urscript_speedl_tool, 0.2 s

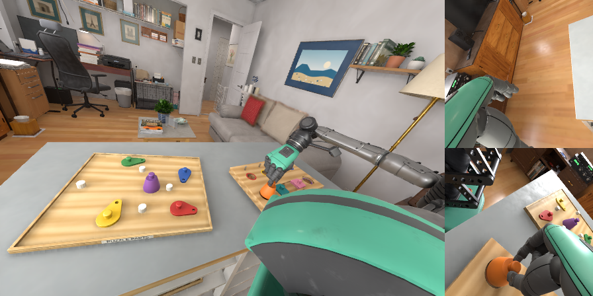R 253 315 405, 0 100 5, -80 3 -60, 6, tips 15 32 124, 16 60 126, 7 46 63, -10 43 56, -22 41 51. L -392 30 -84, 0 100 0, 81 0 -58, 96, tips 15 12 123, 21 -106 124, 4 -106 125, -13 -107 122, -28 -104 102. Base. Head -55 20. Camera 416, 10 47 88, 98 -21 0

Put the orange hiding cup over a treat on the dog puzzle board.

speedl(in_tool([0.004, 0.001, 0.030, 0.00, 0.00, 0.00]), a=5) # right
rq_move(255) # right
set_thumb([0.000, 0.000, 0.000]) # right
set_index([0.000, 0.000, 0.000]) # right
set_middle([0.000, 0.000, 0.000]) # right
set_ring([0.000, 0.000, 0.000]) # right
set_little([0.000, 0.000, 0.000]) # right
speedl(in_tool([0.000, 0.000, 0.000, 0.00, 0.00, 0.00]), a=5) # left
rq_move(0) # left
set_thumb([0.000, 0.000, 0.000]) # left
set_index([0.000, 0.000, 0.000]) # left
set_middle([0.000, 0.000, 0.000]) # left
set_ring([0.000, 0.000, 0.000]) # left
set_little([0.000, 0.000, 0.000]) # left
set_base([0.000, 0.000, 0.00])
set_head([0.00, 0.00])
